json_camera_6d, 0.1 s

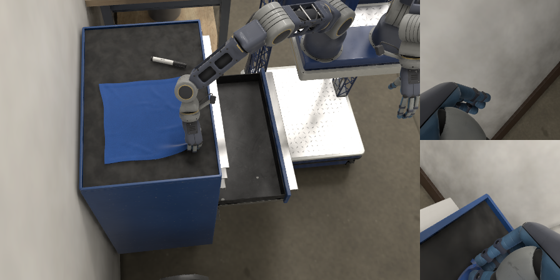R -47 18 1508, -4 47 88, 18 87 -45, 5, tips 13 26 105, 18 43 106, 3 44 106, -11 40 102. L 543 -114 1305, -3 46 88, -12 -88 46, 81, tips 13 10 103, 18 -89 104, 3 -89 105, -11 -90 102. Camera 1745, 3 -47 -88
{"right": {"position": [-0.047, 0.018, 1.508], "rotation": [0.983, -0.142, 0.114, 0.179, 0.873, -0.453], "gripper": 0.005, "thumb": [0.013, 0.026, 0.105], "index": [0.018, 0.043, 0.106], "middle": [0.003, 0.044, 0.106], "ring": [-0.011, 0.040, 0.102]}, "left": {"position": [0.543, -0.114, 1.305], "rotation": [-0.993, 0.089, -0.083, -0.117, -0.881, 0.458], "gripper": 0.081, "thumb": [0.013, 0.010, 0.103], "index": [0.018, -0.089, 0.104], "middle": [0.003, -0.089, 0.105], "ring": [-0.011, -0.090, 0.102]}}

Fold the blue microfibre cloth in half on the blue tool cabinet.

{"right": {"position": [-0.047, 0.019, 1.512], "rotation": [0.983, -0.143, 0.112, 0.179, 0.873, -0.453], "gripper": 0.000, "thumb": [0.013, 0.031, 0.104], "index": [0.018, 0.041, 0.105], "middle": [0.003, 0.042, 0.105], "ring": [-0.011, 0.039, 0.102]}, "left": {"position": [0.543, -0.114, 1.305], "rotation": [-0.993, 0.088, -0.083, -0.117, -0.881, 0.459], "gripper": 0.081, "thumb": [0.013, 0.010, 0.103], "index": [0.018, -0.089, 0.104], "middle": [0.003, -0.089, 0.105], "ring": [-0.011, -0.090, 0.102]}}
